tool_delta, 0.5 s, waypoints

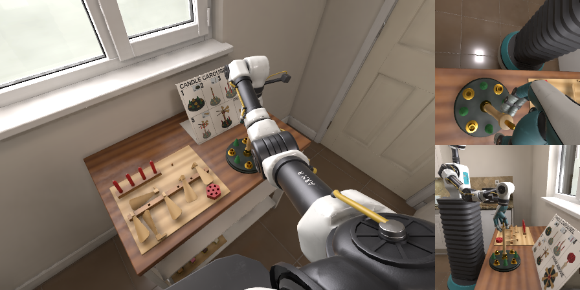R 136 561 613, -1 88 47, 3 47 -88, 34, tips 15 22 124, 24 71 126, 7 72 125, -10 40 66, -21 39 59. Base. Head -28 49. Camera 1560, 0 75 66, 100 0 0

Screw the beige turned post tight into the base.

R499500499500500500482t500508500i500491500m500491500r500500500l500500500 B500500500
